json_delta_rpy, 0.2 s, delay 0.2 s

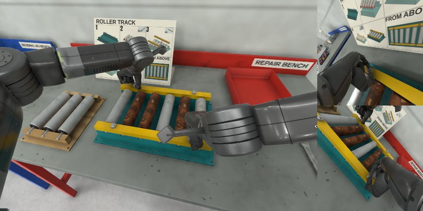R 414 -16 72, 0 0 -100, 96 29 0, 4, tips 18 33 106, 18 60 108, 6 45 62, -10 43 56, -22 41 51. L 637 234 69, 1 0 -100, -63 -77 0, 4, tips 17 -33 106, 18 -59 108, 7 -45 63, -11 -42 56, -22 -42 51. Base. Camera 160 19 461, 69 16 -71, 20 -98 -3

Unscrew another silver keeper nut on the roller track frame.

{"right": {"position": {"x": -0.4, "y": 0.4, "z": 0.7}, "rotation": {"roll": -0.2, "pitch": -0.2, "yaw": 0.4}, "grip": 0.00}, "left": {"position": {"x": -0.1, "y": 0.4, "z": 0.0}, "grip": 0.00}}
